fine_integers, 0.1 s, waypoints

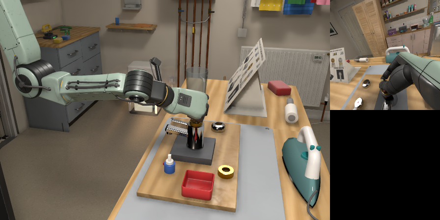R 681 -50 183, 27 71 -65, 93 -36 0, 0, tips 19 39 149, 23 61 150, 8 52 79, -13 49 71. Base. Camera 521 -963 607, 6 91 -42, 100 -6 0
68132,-4967,18253,-20486,-14060,-9457,0,1891,3926,14891,2274,6112,14991,775,5220,7889,-1340,4924,7092,0,0,0

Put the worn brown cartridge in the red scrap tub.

68144,-5022,20141,-20475,-14076,-9477,51,2135,5556,14412,2438,5069,14536,874,5272,7673,-1339,4983,6848,-36,1,-2
